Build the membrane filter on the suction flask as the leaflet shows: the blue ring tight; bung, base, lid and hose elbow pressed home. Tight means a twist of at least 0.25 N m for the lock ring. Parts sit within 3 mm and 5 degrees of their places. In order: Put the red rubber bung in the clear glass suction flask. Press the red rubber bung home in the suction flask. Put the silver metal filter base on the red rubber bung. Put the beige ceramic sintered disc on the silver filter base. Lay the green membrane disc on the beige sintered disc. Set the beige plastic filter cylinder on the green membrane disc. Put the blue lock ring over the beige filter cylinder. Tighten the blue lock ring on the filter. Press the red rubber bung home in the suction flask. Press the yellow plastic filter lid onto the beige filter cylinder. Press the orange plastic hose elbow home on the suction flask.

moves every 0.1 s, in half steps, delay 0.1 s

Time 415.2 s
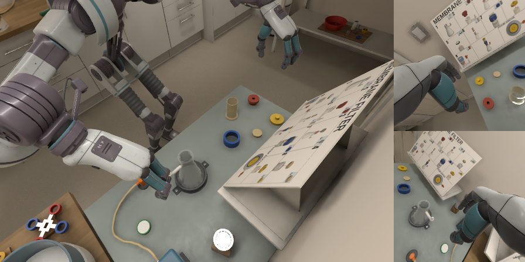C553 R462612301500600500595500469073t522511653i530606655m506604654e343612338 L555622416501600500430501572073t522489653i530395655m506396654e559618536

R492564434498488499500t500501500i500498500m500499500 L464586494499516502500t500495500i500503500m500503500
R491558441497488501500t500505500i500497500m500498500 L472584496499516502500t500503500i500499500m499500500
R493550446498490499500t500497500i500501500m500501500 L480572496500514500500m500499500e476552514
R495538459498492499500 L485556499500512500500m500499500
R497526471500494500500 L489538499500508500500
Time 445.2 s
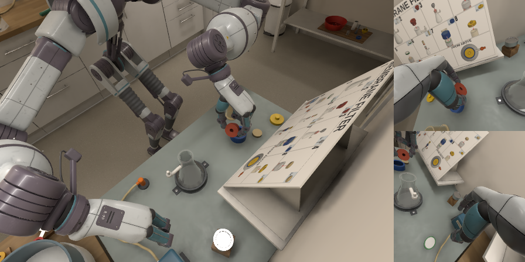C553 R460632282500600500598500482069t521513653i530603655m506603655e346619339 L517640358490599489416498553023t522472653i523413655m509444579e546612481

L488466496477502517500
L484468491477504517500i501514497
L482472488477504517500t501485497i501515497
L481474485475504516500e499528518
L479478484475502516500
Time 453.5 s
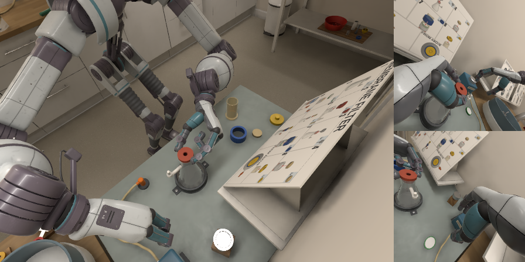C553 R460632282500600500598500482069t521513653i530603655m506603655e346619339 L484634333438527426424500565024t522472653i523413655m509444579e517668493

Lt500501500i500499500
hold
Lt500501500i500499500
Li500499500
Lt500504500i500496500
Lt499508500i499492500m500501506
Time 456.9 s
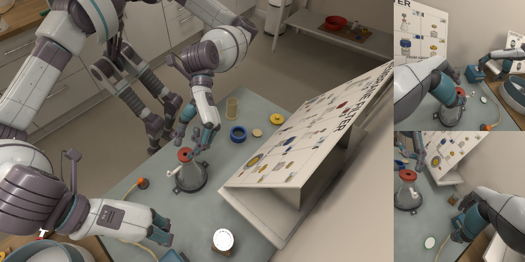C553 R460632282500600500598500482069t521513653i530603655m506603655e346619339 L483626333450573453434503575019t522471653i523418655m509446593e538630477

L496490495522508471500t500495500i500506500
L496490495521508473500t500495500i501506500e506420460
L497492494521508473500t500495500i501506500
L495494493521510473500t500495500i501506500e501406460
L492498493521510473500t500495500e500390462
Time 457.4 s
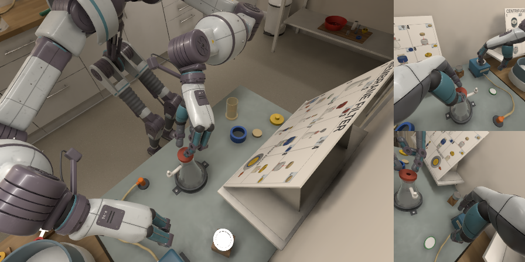C553 R460632282500600500598500482069t521513653i530603655m506603655e346619339 L483625332466590471441503580007t522464654i524427655m509446593e539610467

L494496494521508473500t500494500e498380465
L493500496521508473500t500494500e490384463
L496500495521508473500t500494500e483388464
L496502495521508473500t500497499i500503499e474396463
L497500494518506476500t500498500i499500500
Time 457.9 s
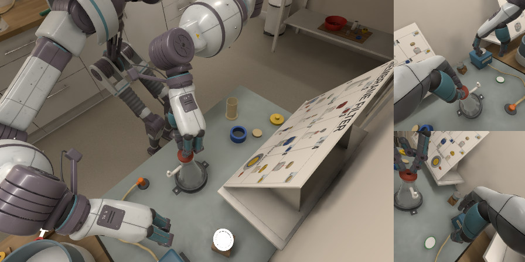C553 R460632282500600500598500482069t521513653i530603655m506603655e346619339 L482625331485598488447502585000t522456654i525430655m509446593e537588460

L496504495516506479500i500499500e470448468
L499504497513504484500t499499500
L498500499509504487500
hold
hold
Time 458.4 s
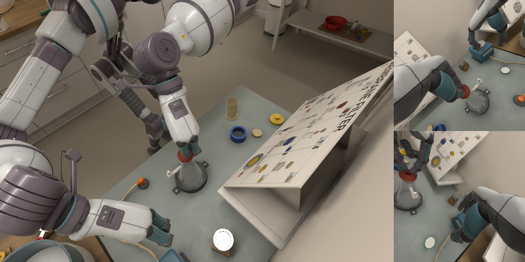C553 R460632282500600500598500482069t521513653i530603655m506603655e346619339 L482626331500600500450500587000t521454653i525429655m509446593e531575453

hold
L498500499
L498502499
L498504499
L500506500
hold
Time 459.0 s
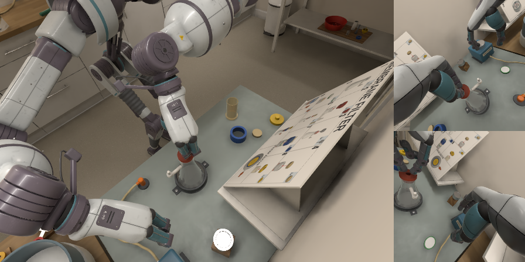C553 R460632282500600500598500482069t521513653i530603655m506603655e346619339 L482627331500600500450500587000t521454653i525429655m509446593e531575453

L500504500
L500506500
L500508500
L500508500
hold
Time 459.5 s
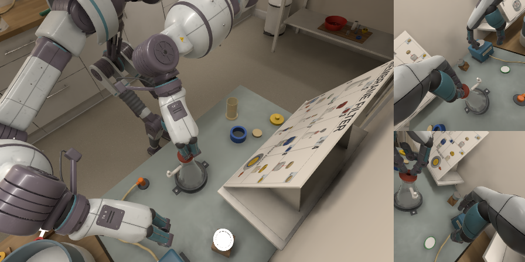C553 R460632282500600500598500482069t521513653i530603655m506603655e346619339 L482627331500600500450500587000t521454653i525429655m509446593e531575453

L500508500
L500510500
L500512500i499500500
L500514500
hold
L500518500
Lt501500500
L500522500
L501524498
L503526499
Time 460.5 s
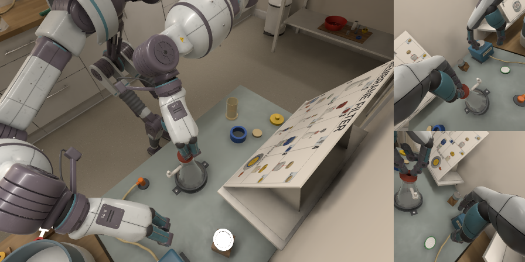C553 R460631282500600500598500482069t521513653i530603655m506603655e346619339 L482628331500600499450501587000t521454653i524430655m509446593e531576453

Li499499501
L501528498
L500530500i499498501
L499532502
L499534502
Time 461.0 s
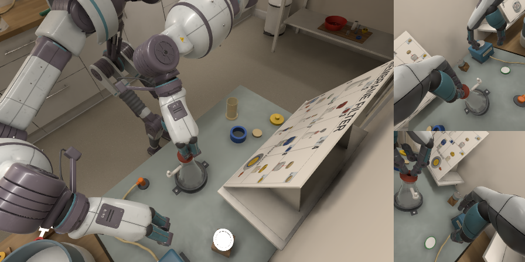C553 R460631282500600500598500482069t521513653i530603655m506603655e346619339 L482628331500600498450501587000t521455653i524431655m509446593e531576453

L502504496500500500500i499497500
L501504498503500499500i499496500
hold
Li499500500
L499504502502500501500i500501500
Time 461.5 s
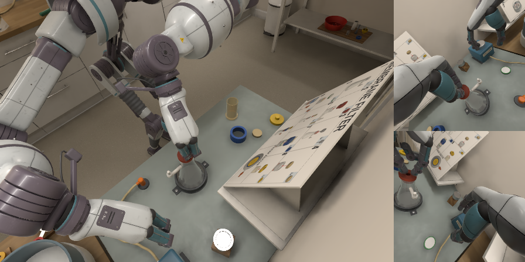C553 R460632282500600500598500482069t521513653i530603655m506603655e346619339 L482628331500600499450501587000t522454653i524428655m509446593e531576453

L500504500i500501500
hold
Lt500501500
R504502497 L499498502503500499500t500504500i500496500
R511500497500502500500 L498488504t500508500i499491500
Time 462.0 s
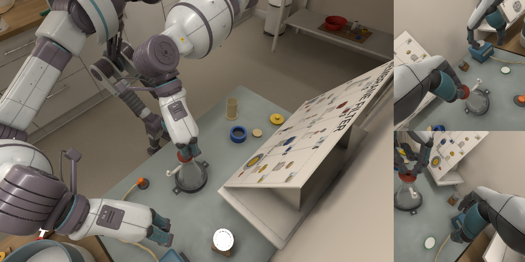C553 R460632282500600500598500482069t521513653i530603655m506603655e346619339 L482627331500600500450500587000t522455653i524428655m509446593e531576453

R521498495500504500500 L503472504t500510500i499487499
R531496494500506500500 L507456504t500511500i499489500
R540496494500508500500 L523454512500502500500t500511500i499490500e512474516
R549496494500510500500 L540466524502506501500t500511500i499491500
R553498495498510499500 L557484533502508501500t500511500i499491500
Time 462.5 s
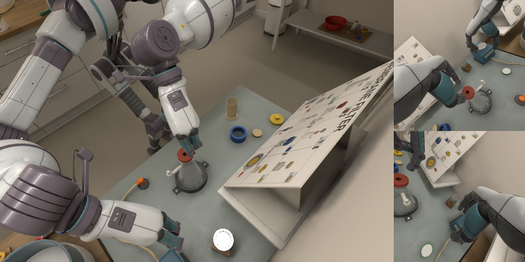C553 R467631280500600501598501478069t521513653i530603655m506603655e350617337 L484619333501600500451500587021t522470653i523413655m509446593e531572454

R556500496498510499500 L563496539501512503500i499494500e548496558
R556502498500510500500 L565502540499514502500e548488562
R554502497500510500500 L562500540500514500500
R553500499498510499500 L560500541500514500500
R555504503498510499500 L559502543502514501500e540510560
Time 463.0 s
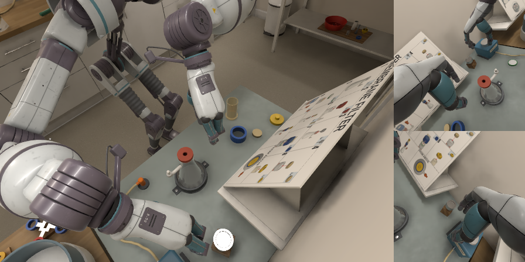C553 R481631279500600501595501469069t521513653i530603655m506603655e362619334 L500618342500600500461500592033t521479653i522405655m509446593e542570468

R556506505498510499500 L561500542502514501500
R553506503498510499500 L560498540502514501500
R551506503500508500500 L560504537501514503500
R553504499500508500500 L558512536499514502500e529516556
R554508497500510500500 L559524539500512500500
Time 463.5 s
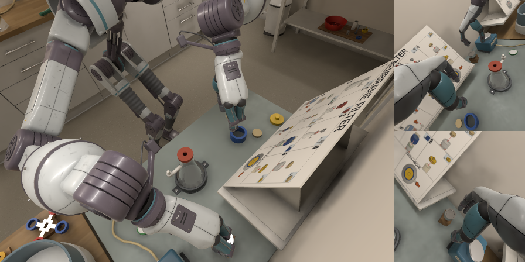C553 R495632280500600501592501461069t521513653i530603655m506603655e378624332 L516619353500600501473499596033t521479653i522405655m509446593e553574485

R554510497498510499500 L555530541500514500500
R547520498498510499500 L551540541502514501500
R539528499498510499500 L547542539502514501500
R526536498500510500500 L541542534502512501500
R512540499499508502500 L537540529500512500500e514524542
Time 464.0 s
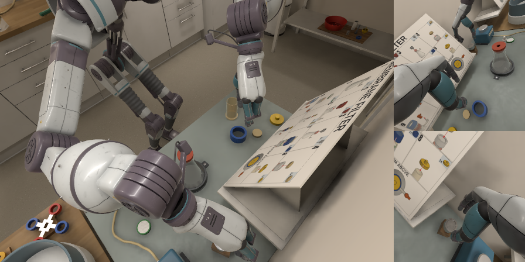C553 R506638280500600501588501453069t521513653i530603655m506603655e388628333 L528629363500600501485499599033t521479653i522405655m509446593e558582498

R504534500498506499500 L531532523500510500500
R501526503498504499500 L522524519
R499514502 L511516508501504503500
R498506499500502500500 L505508503500502500500
R498502499 L502502501500500500500
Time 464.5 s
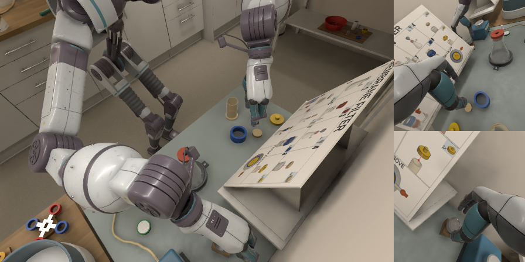C553 R507643280500600500587500450069t521513653i530603655m506603655e387630334 L533634367499600501490498600033t521479653i522405655m509446593e560585503

R500500500
hold
hold
R502504501
R502510501
R500518500
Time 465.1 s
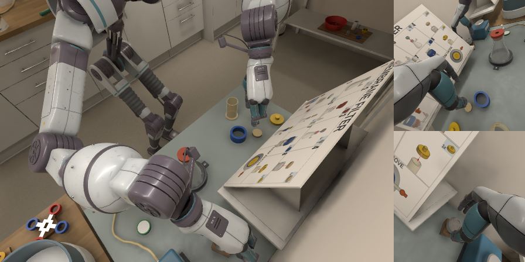C553 R507644280500600500586500450069t521513653i530603655m506603655e387630334 L533634367500600501490499599033t521479653i522405655m509446593e560585504

R498522499
R500524500
R500526500
R501526503
R499524502
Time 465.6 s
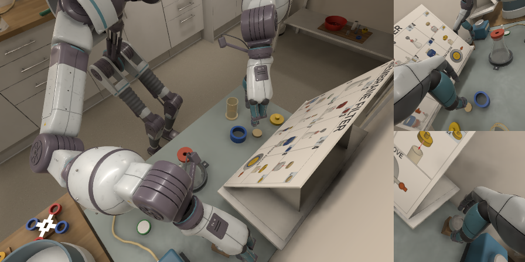C553 R507650280500600500586500450069t521513653i530603655m506603655e385633335 L533634367500600501490499599033t521479653i522405655m509446593e560585504

R501518503
R500512500
hold
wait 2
Rt500502500i500498500m500498500
Rt500506500i500495500m500494500
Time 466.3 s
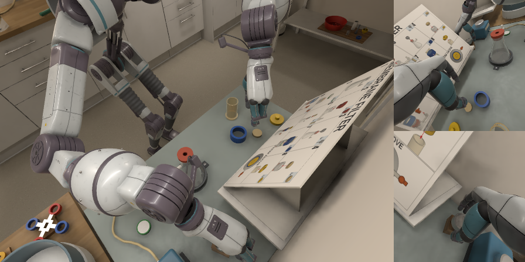C553 R507653280500600500586500450069t521513653i530603655m506603655e385634336 L533634367500600501490499599033t521479653i522405655m509446593e560585504

Rt500509500i500491500m500491500
Rt500511500i500490500m500490500
Rt500510500i500489500m500494500
Rt500497500i500495500m500495500
Rt500498500i500499500m500499500
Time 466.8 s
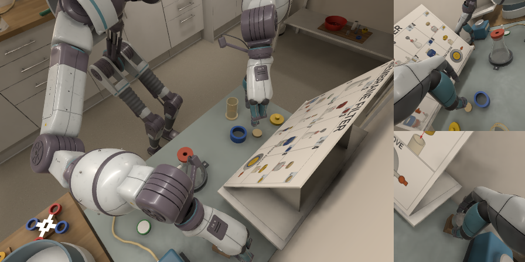C553 R507653280500600500586500450045t522525654i530589655m506591655e385634336 L533634367500600501490499599033t521479653i522405655m509446593e560585504

Rt500507499i500497499m500498499
Rt501516497i500492498m500496498
Rt501518496i500489497m500494498
Rt501516497
Rt501517497i500488498m500492499
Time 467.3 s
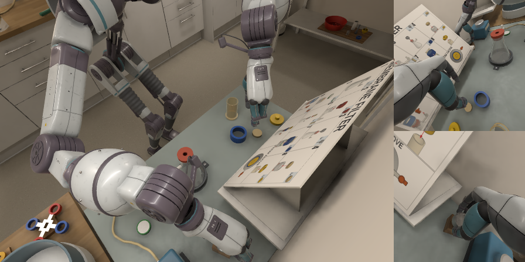C553 R507653280500600500586500450042t522526653i530588654m506589654e385634336 L533634367500600501490499599033t521479653i522405655m509446593e560585504

hold
hold
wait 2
Rt501515497i499491498m500495498
R500496500t501514497
R500492500
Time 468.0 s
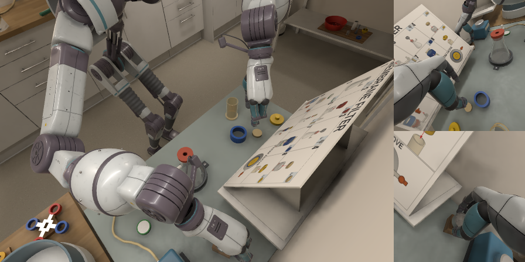C553 R507653280500600500586500450042t522526653i529587654m505588654e385634336 L533634367500600501490499599033t521479653i522405655m509446593e560585504

R500488500t501514498
R500488500t501515498m501495499
R500488500
R500486500
R501486498
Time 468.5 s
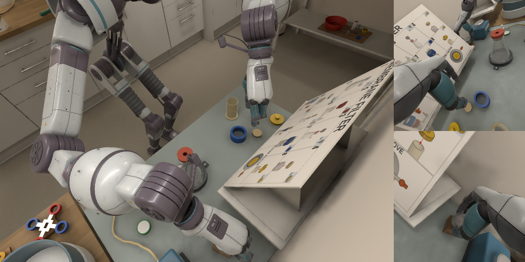C553 R507650280500600500586500450042t522526653i529587654m506589654e385633335 L533634367500600501490499599033t521479653i522405655m509446593e560585504

R501486498
R500488500t501513497i500492498
R500488500
R500486500m500495499
R500486500t501514497i500491498
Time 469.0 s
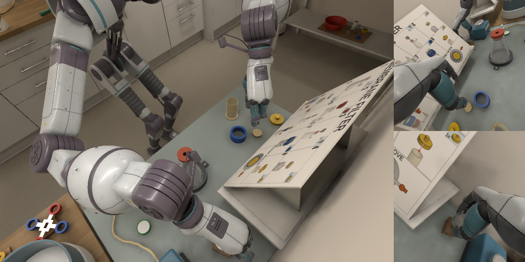C553 R507647280500600500586500450042t522525653i530587654m506589654e386632335 L533634367500600501490499599033t521479653i522405655m509446593e560585504

R499486502t501517497i500490498m500494498
R499486502
R499486502
R499486502
R497486501
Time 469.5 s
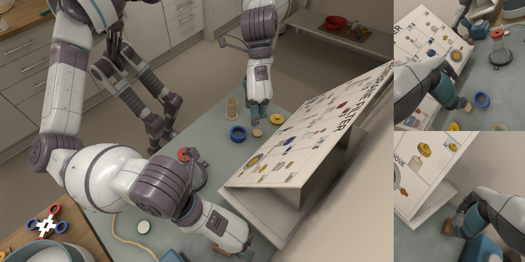C553 R507644280500600500586500450041t522526653i530587654m506588654e386630334 L533634367500600501490499599033t521479653i522405655m509446593e560585504

R497486501
R498488499
R501488498
R501488498
R502486501
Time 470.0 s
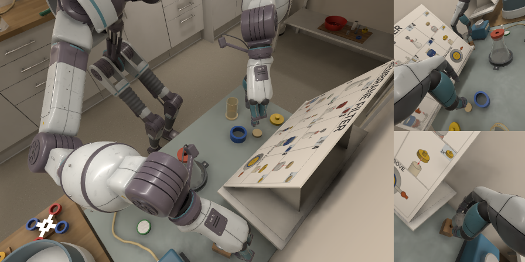C553 R506641280500600500586500450041t522526653i530587654m506588654e387629334 L533634367500600501490499599033t521479653i522405655m509446593e560585504

R500486500
R500486500
R498490499
R499494502
hold
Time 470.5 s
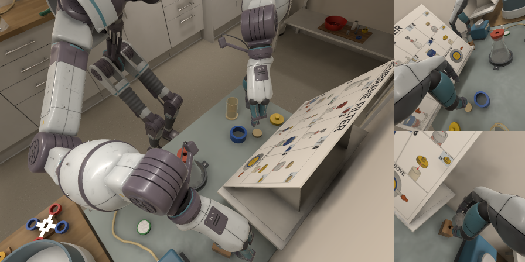C553 R506638280500600500586500450041t522526653i530587654m506588654e388628333 L533634367500600501490499599033t521479653i522405655m509446593e560585504

R500498500
Rt501515497
hold
R499496502
R499488502
R499474502500498500500
R500460500
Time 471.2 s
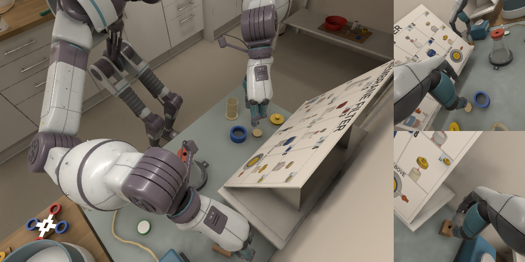C553 R506636280500600500586500450041t522526653i530587654m506588654e388627333 L533634367500600501490499599033t521479653i522405655m509446593e560585504

R500448500500496500500
R499438502
R494436511500496500500
R488438526500496500500
R482448542500496500500
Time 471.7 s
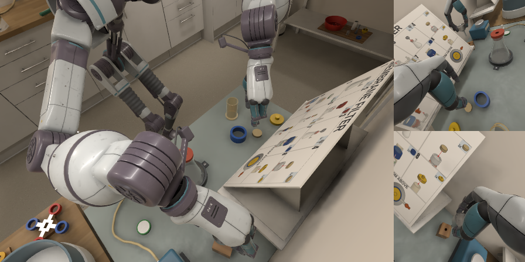C553 R505623282500600500588500452041t522526653i530587654m506588654e390622331 L533634367500600501490499599033t521479653i522405655m509446593e560585504

R477460551499496502500
R474472556
R472478564502496501500
R469482570503496499500
R467482569502496501500e454490500
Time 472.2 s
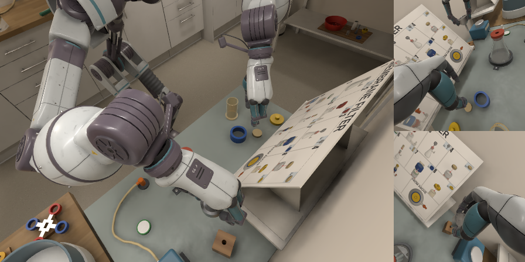C553 R499614296500600500589500455041t522526653i530587654m505588654e382621331 L533634367500600501490499599033t521479653i522405655m509446593e560585504

R467478566502496501500
R467478562502496501500
R468482563502496501500
R468486563502496501500
R471488566502496501500
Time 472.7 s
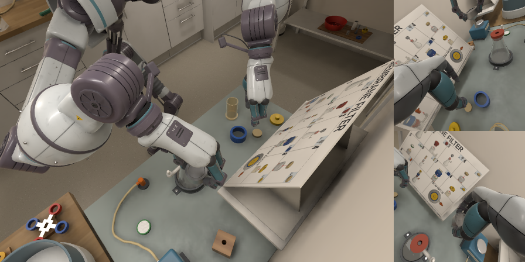C553 R492610310500600499591500458041t522526653i530587654m505588654e374619331 L533634367500600501490499599033t521479653i522405655m509446593e560585504

R473492567502496501500
R476498566502496501500
R478504558502496501500
R480510550502496501500
R484510537
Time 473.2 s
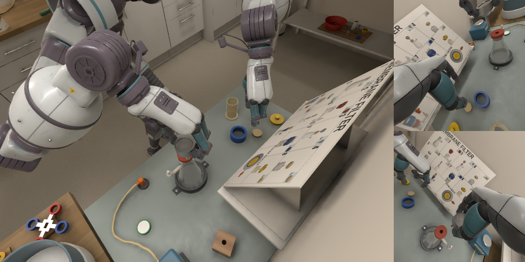C553 R485609326500600499592500461041t522526653i530587654m505588654e366617332 L533634367500600501490499599033t521479653i522405655m509446593e560585504

R489506524
R496502512
hold
hold
hold
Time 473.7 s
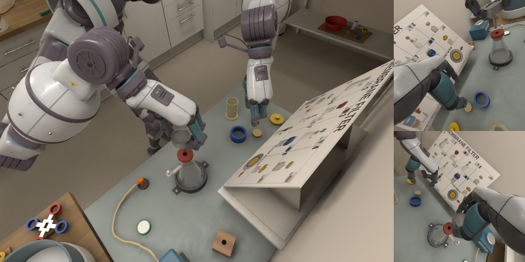C553 R483610332500600500592500462041t522526653i530587654m505588654e363617333 L533634367500600501490499599033t521479653i522405655m509446593e560585504

R499502502
R499506502
R499510502
R499510502
R499510502
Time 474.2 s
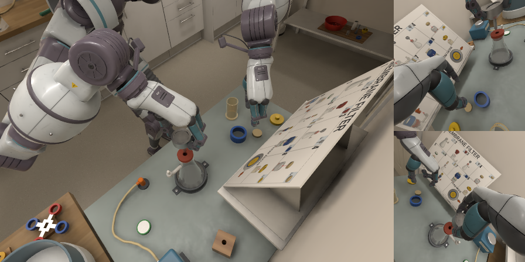C553 R483612332500600500592500462041t522526653i530587654m505588654e362618333 L533634367500600501490499599033t521479653i522405655m509446593e560585504

R499510502
hold
hold
hold
hold
R498502499
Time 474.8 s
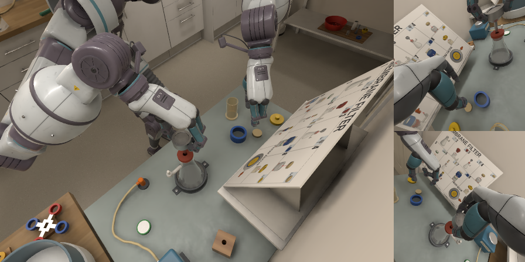C553 R483614333500600500592501462041t522526653i530587654m505588654e361618333 L533634367500600501490499599033t521479653i522405655m509446593e560585504

R498504499
R497506501
R497504501
R498506499
R498506499
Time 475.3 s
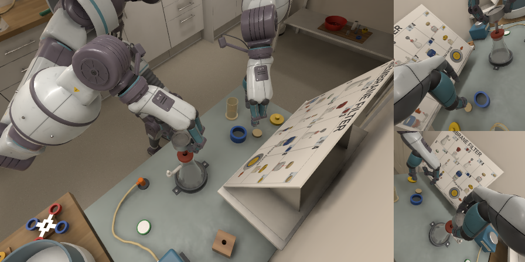C553 R482615333500600500592500462041t522526653i530587654m505588654e360618334 L533634367500600501490499599033t521479653i522405655m509446593e560585504

R500508500
R500506500
R502508501
R502508501
R502508501
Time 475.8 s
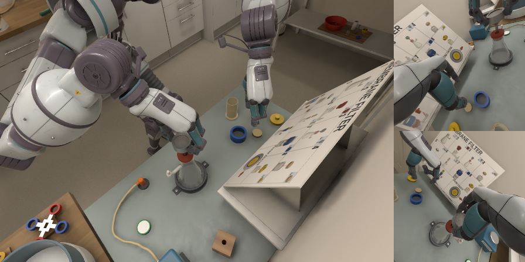C553 R482617332500600500592500462041t522526653i530587654m505588654e359619334 L533634367500600501490499599033t521479653i522405655m509446593e560585504

R500506500
R500508500
R497508501
R499508502
R499506502
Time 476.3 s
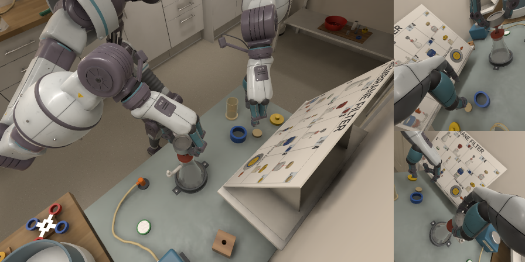C553 R482619332499600500592501462041t522526653i530587654m505588654e359619335 L533634367500600501490499599033t521479653i522405655m509446593e560585504

R499506502
R500506500
R500508500
R499508497
R499508497
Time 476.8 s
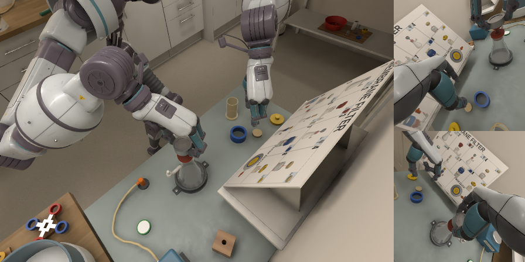C553 R482621333500600500592501462041t522526653i530587654m505588654e358620335 L533634367500600501490499599033t521479653i522405655m509446593e560585504

R499506497
R500506500
R500506500
R500508500
R500506500
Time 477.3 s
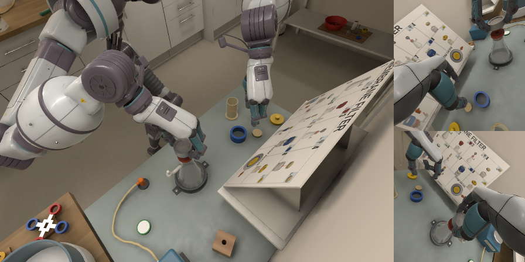C553 R482623332499600500592501462041t522526653i530587654m505588654e357621336 L533634367500600501490499599033t521479653i522405655m509446593e560585504

R500506500t501516497i499490498m501494498
R499506502
R499506502
R500506500
hold
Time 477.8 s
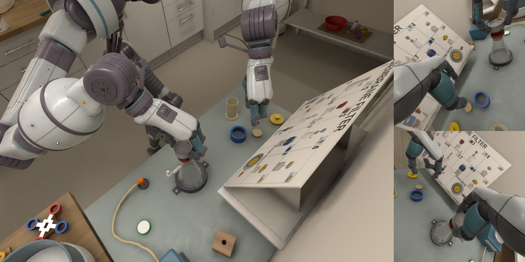C553 R482624332500600500592500462041t522526653i530587654m506588654e356621336 L533634367500600501490499599033t521479653i522405655m509446593e560585504

hold
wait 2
R499502502
R499504502
R499506502
R502504501
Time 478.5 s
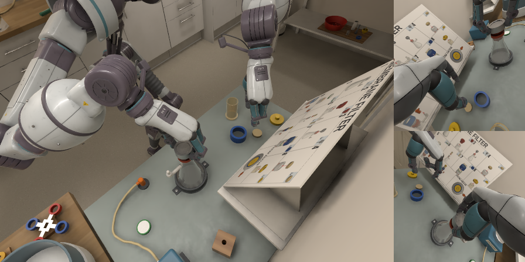C553 R482625333500600500592500462041t522526653i530587654m506588654e356622336 L533634367500600501490499599033t521479653i522405655m509446593e560585504

R500506500
R501508498
R499508497
R500510500
R500510500
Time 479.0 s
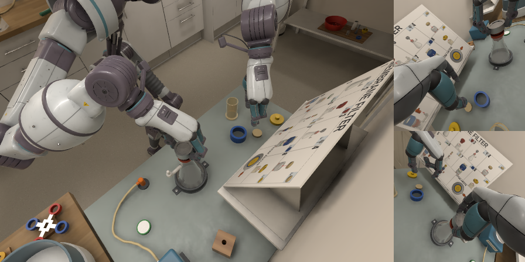C553 R482626332500600500592500462041t522526653i530587654m506588654e356622336 L533634367500600501490499599033t521479653i522405655m509446593e560585504

R500512500
R501514498
R501516498
R500518500t501517497i499489497m501493498
R500520500t501518497
R501520498502498501500
R501500498500500500500
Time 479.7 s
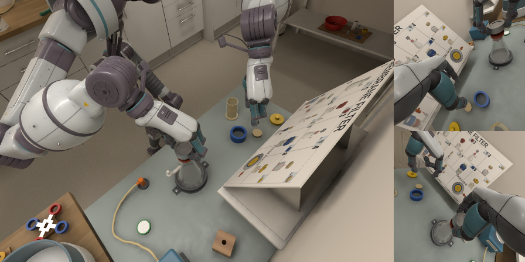C553 R482626333500600500592500462041t521526653i529586654m506588653e355622337 L533634367500600501490499599033t521479653i522405655m509446593e560585504

hold
R501502498500500500500
hold
hold
hold
